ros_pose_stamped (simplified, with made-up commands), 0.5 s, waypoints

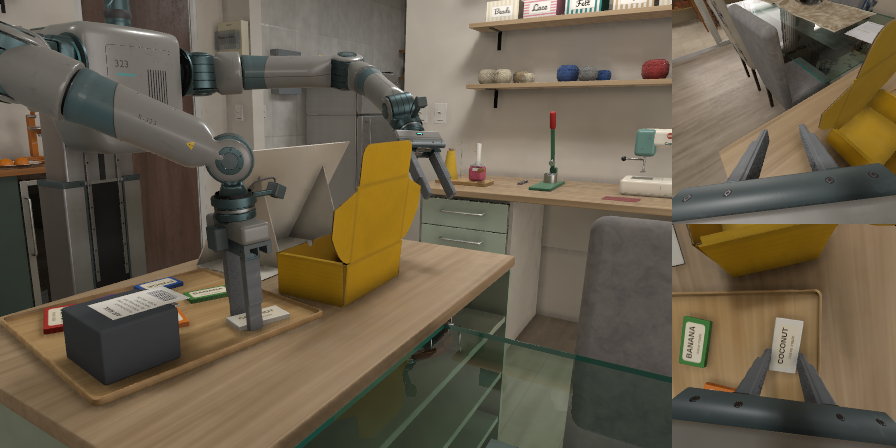R 684 -270 18, 2 6 -100, 94 -35 0, 47. L 811 239 166, 58 -39 -71, -51 -86 5, 56. Base. Camera 1233 -872 345, -52 83 -21, 85 53 0
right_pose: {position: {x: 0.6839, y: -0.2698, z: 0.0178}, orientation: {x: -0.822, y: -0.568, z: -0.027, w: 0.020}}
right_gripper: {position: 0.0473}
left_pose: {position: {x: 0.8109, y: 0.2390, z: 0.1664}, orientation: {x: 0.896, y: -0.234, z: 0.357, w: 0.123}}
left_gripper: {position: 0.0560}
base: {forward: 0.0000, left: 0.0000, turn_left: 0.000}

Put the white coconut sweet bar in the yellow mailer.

right_pose: {position: {x: 0.6836, y: -0.2703, z: 0.0677}, orientation: {x: -0.823, y: -0.568, z: -0.026, w: 0.021}}
right_gripper: {position: 0.0383}
base: {forward: -0.0001, left: 0.0000, turn_left: 0.000}
